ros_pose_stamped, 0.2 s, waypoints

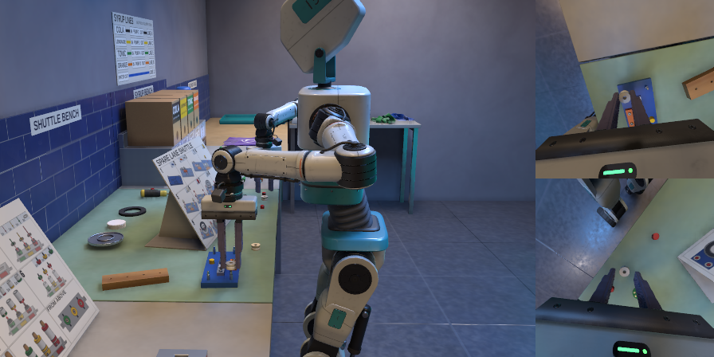R 296 -280 46, 0 0 -100, 82 57 0, 44. L 282 461 59, 0 0 -100, 100 5 0, 25. Base. Camera 43 1615 565, 12 -96 -24, -99 -12 -1
right_pose: {position: {x: 0.2963, y: -0.2800, z: 0.0456}, orientation: {x: 0.461, y: 0.887, z: -0.001, w: 0.001}}
right_gripper: {position: 0.0440}
left_pose: {position: {x: 0.2817, y: 0.4615, z: 0.0586}, orientation: {x: 0.687, y: 0.726, z: -0.001, w: 0.000}}
left_gripper: {position: 0.0246}
base: {forward: 0.0000, left: 0.0000, turn_left: 0.000}

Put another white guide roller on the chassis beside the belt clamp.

right_pose: {position: {x: 0.2960, y: -0.2812, z: 0.0234}, orientation: {x: 0.461, y: 0.887, z: -0.001, w: 0.000}}
left_pose: {position: {x: 0.2820, y: 0.4618, z: 0.0453}, orientation: {x: 0.688, y: 0.725, z: -0.004, w: -0.001}}
left_gripper: {position: 0.0001}
base: {forward: 0.0001, left: 0.0000, turn_left: 0.000}
